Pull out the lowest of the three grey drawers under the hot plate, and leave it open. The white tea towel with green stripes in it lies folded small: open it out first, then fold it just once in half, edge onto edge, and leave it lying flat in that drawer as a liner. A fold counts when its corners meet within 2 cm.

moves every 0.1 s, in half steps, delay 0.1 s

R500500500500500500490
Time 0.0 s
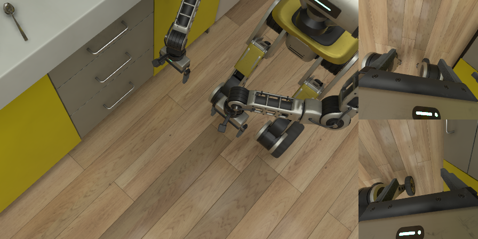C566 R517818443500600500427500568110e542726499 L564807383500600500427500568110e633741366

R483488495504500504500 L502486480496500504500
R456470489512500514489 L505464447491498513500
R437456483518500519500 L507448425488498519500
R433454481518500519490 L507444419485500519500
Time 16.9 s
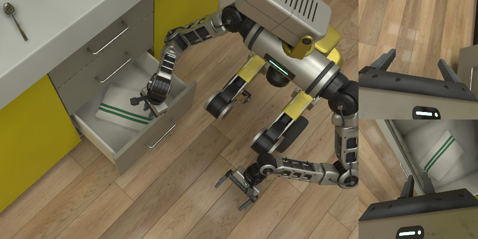C566 R492830403479598498444490582024e520802470 L569842323452580463428488568110e667803337

R454506485478508518500
R446508485475508521500
R447508486477508522500
R449516493479508519500
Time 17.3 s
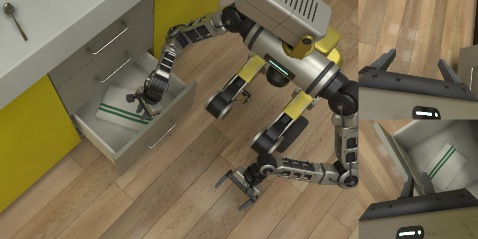C566 R482831400465592484449496586024e522803475 L569842323452580463428488568110e667803337

R451530506483506512500
R457548526
R466558537499500499500
R480540528
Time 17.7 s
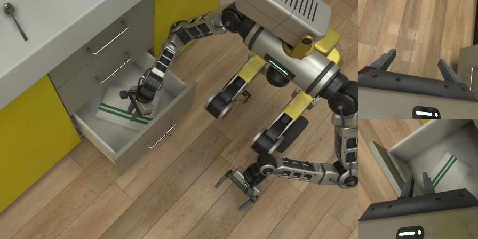C566 R473839404460589478452500588024e524803479 L569842323452580463428488568110e667803337

R495514512501500499500
R500500503
hold
hold
hold
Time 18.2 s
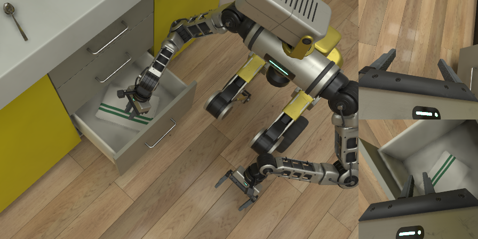C566 R472842406461590479452500588024e525803482 L569842323452580463428488568110e667803337

hold
R500498497
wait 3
Re511510494
Re528526482
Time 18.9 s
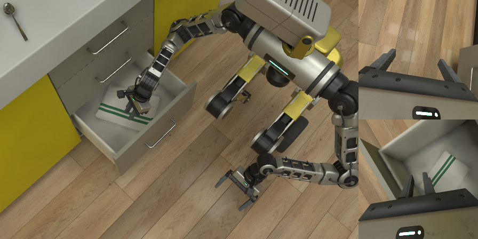C566 R472842406461590479452500588024e525803481 L569842323452580463428488568110e667803337

Re539536470
Re544538464
Re544536462
Re542532457
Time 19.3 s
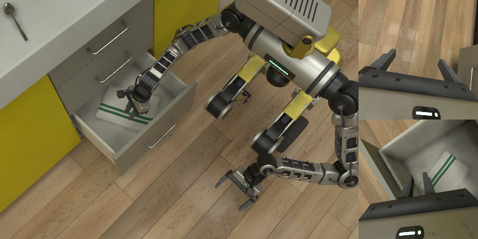C566 R472842406462590479452500588024e532809476 L569842323452580463428488568110e667803337

Re531524466
hold
hold
R500506503
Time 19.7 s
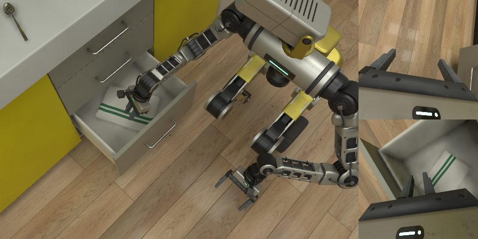C566 R472842406462590479452500588024e538814470 L569842323452580463428488568110e667803337

R501540520505500491500
R504578537511500483500
R507594542512500478500
R511594541512500478500
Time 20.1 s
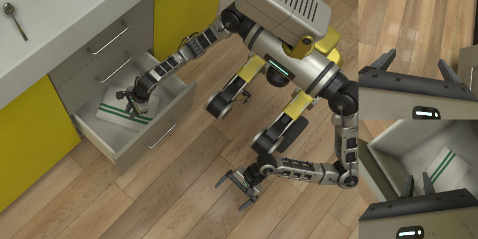C566 R472851410467593482452499588024e539814471 L569842323452580463428488568110e667803337

R517590535513496477500
R522586529513494477500
R524582525515494475500
R523576522513494477500
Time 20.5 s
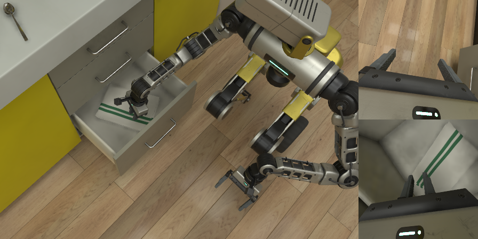C566 R476870417484598491450500586024e538814470 L569842323452580463428488568110e667803337

R516546512508496486500
R507516504
hold
hold
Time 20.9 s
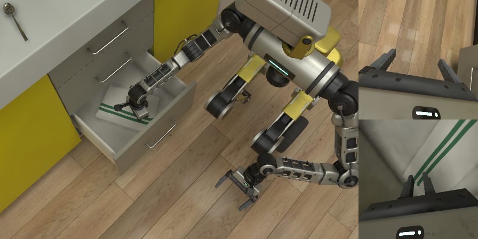C566 R479881420495600497447500585024e536814467 L569842323452580463428488568110e667803337

R508522494495494509500
R515544487488488516500
R519554485485484519500
R515548487487484520500
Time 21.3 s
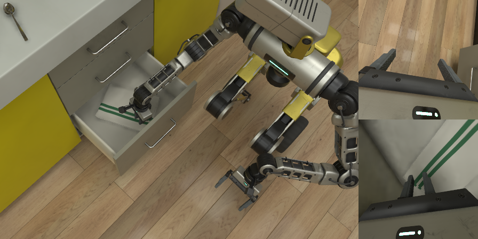C566 R481887419488599491442500582024e540815469 L569842323452580463428488568110e667803337

R511538491491490513500
R507528495
R501524499
R500524500
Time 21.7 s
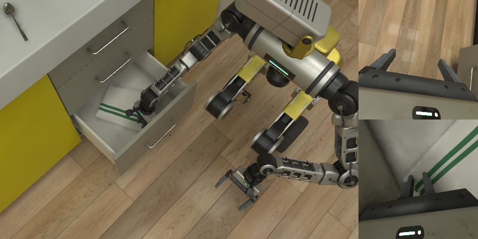C566 R483895417481597485437500578024e544816470 L569842323452580463428488568110e667803337

R500514500
hold
R500500500500500500497
hold
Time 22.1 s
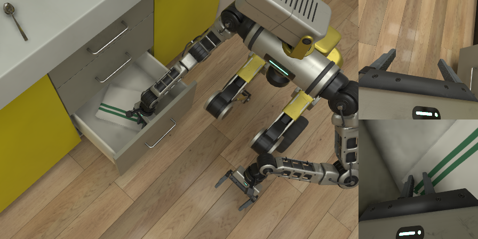C566 R483897417481597485437500578020e544816469 L569842323452580463428488568110e667803337

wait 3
R500502500
hold
R499504499
hold
R500504500
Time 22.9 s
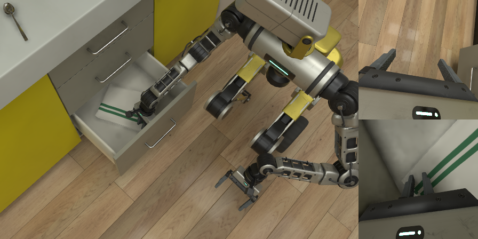C566 R483897417481597485437500578021e544816468 L569842323452580463428488568110e667803337

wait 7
R500504500500500500490
R500504500500500500490
hold
hold
R501504501500500500495
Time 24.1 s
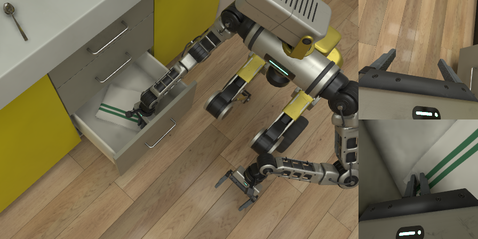C566 R483897417481597485437500578011e544816468 L569842323452580463428488568110e667803337

R501504501500500500495
hold
R501504501501500501495
hold
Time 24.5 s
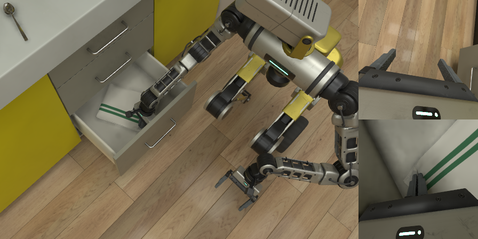C566 R483897417481597484437500578002e544816469 L569842323452580463428488568110e667803337

hold
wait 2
R487470502497508503500
R472436501496516507500
R463420501493520510500
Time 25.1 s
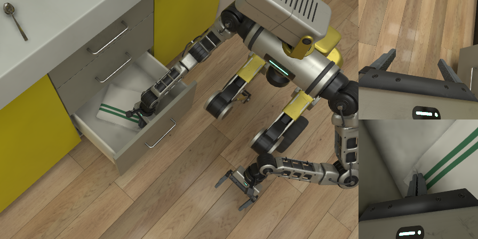C566 R482895417480597484439500579002e544816469 L569842323452580463428488568110e667803337

R465420503493520510500
R465420503495520512500
R465418500495520512500 L500498500
R469418496493520510500 L497490500
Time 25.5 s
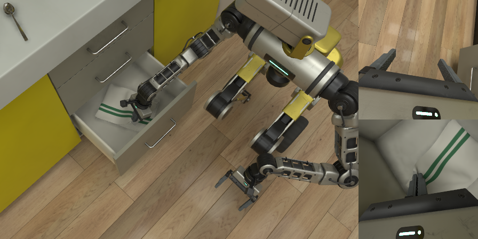C566 R474878417470594484451499587002e545816473 L569842323452580463428488568110e667803337

R471416490492520512500 L497482500499500501491
R475410483492514517500 L494472500493500507500
R479404478492508523500 L493460502486500515492
R482402472491504524500 L492450503482500519500
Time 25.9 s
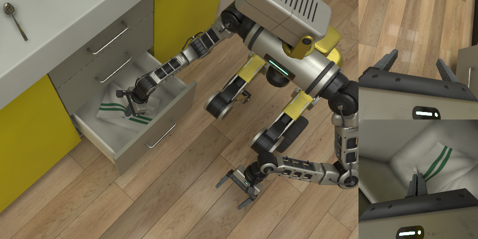C566 R468857415457588483464500593002e544816473 L568837323449577461428487568092e668803337

R486402468491504524500 L490444502482498519492
R489400465491504524500 L489442500484498518500
R489400465491504524500 L487444502484500518492
R490400464491502524500 L485448502482500519500
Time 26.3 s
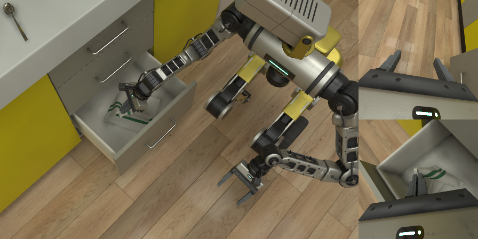C566 R465838409443579479466500594002e544816470 L566827323441565452429487569085e669803338

R493408466492502523500 L482456502482500516500e494502503
R495442479495502514500 L487474502488500510500e494492489
R498480493497502506500 Le495482476
R499496499 L499500499499500501497e498480473
